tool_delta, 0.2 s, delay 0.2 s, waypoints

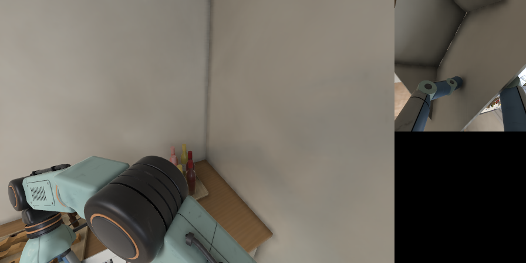R -330 495 138, 23 87 -44, 39 -50 -77, 27, tips 0 -4 144, 29 9 147, -29 9 147. Base. Camera 743, 0 44 90, 100 0 0

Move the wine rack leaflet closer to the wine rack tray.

R404501500501499500484t500508496i498492498m502493498 B500500500
